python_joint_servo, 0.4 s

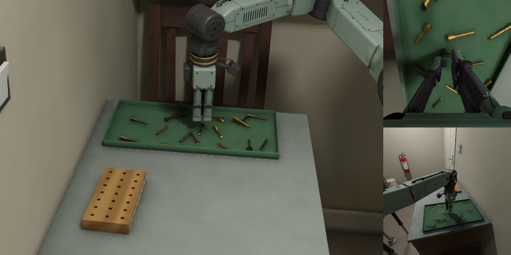R joints 69 105 -88 110 99 -92 34, 678 -134 56, -1 -13 -99, -12 98 -13, 16. Torso joints 601. Base. Camera 635 1270 790, 4 -87 -49, -100 -7 4
arm.servo_j([1.199, 1.828, -1.542, 1.915, 1.728, -1.605, 0.596])
arm.gripper.move(0.016)
torso.move(0.601)
base.move(0.000, 0.000, 0.000)

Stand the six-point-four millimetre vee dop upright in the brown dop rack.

arm.servo_j([1.143, 1.837, -1.562, 1.841, 1.742, -1.587, 0.868])
torso.move(0.600)
